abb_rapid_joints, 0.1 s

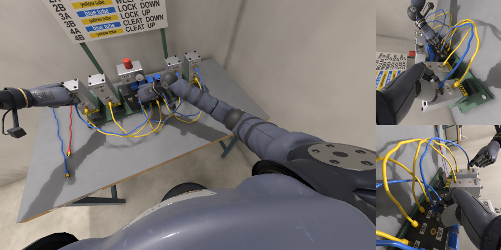R joints 47 13 -49 82 52 -55 -66, 636 39 107, 63 7 -78, -11 99 0, 1, tips 16 37 123, 16 60 125, 6 45 63, -10 43 56, -22 41 51. L joints 106 68 -118 94 128 -33 -94, 606 330 204, 60 6 -80, -11 99 0, 1, tips 15 -36 124, 16 -59 125, 7 -45 62, -11 -43 56, -22 -42 51. Torso joints 761. Base. Camera 115 -21 607, 50 -16 -85, -30 -95 0
T_ROB_R: MoveAbsJ [47.0,12.9,-48.6,81.6,52.4,-54.9,-65.8], vmax, fine, tool0;
T_ROB_R: g_MoveTo 0.7;
T_ROB_R: Set_thumb [15.6,36.8,123.5];
T_ROB_R: Set_index [15.8,59.6,125.4];
T_ROB_R: Set_middle [6.4,45.2,62.9];
T_ROB_R: Set_ring [-9.7,42.6,56.1];
T_ROB_R: Set_little [-21.7,41.3,51.1];
T_ROB_L: MoveAbsJ [105.6,68.3,-117.7,93.6,127.6,-32.5,-93.9], vmax, fine, tool0;
T_ROB_L: g_MoveTo 0.6;
T_ROB_L: Set_thumb [15.4,-36.3,123.6];
T_ROB_L: Set_index [15.8,-59.0,124.8];
T_ROB_L: Set_middle [6.9,-45.0,62.0];
T_ROB_L: Set_ring [-10.6,-42.7,55.8];
T_ROB_L: Set_little [-21.9,-41.8,50.8];
Set_torso [760.7];
Set_base [0.0,0.0,0.0];

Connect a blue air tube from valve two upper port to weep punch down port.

T_ROB_R: MoveAbsJ [47.4,12.6,-48.6,80.5,52.9,-54.6,-66.4], vmax, fine, tool0;
T_ROB_R: g_MoveTo 0.0;
T_ROB_R: Set_thumb [16.6,47.2,119.7];
T_ROB_R: Set_index [17.5,48.5,121.9];
T_ROB_R: Set_middle [6.3,45.3,62.9];
T_ROB_R: Set_ring [-9.8,42.2,56.2];
T_ROB_R: Set_little [-21.1,40.5,51.5];
T_ROB_L: MoveAbsJ [105.3,67.9,-117.3,92.9,127.9,-32.7,-94.2], vmax, fine, tool0;
T_ROB_L: g_MoveTo 0.0;
T_ROB_L: Set_thumb [16.1,-46.5,120.4];
T_ROB_L: Set_index [17.3,-48.4,120.9];
T_ROB_L: Set_middle [6.8,-45.0,62.0];
T_ROB_L: Set_ring [-10.3,-42.8,55.7];
T_ROB_L: Set_little [-21.5,-41.8,50.7];
Set_base [-0.2,0.0,0.0];
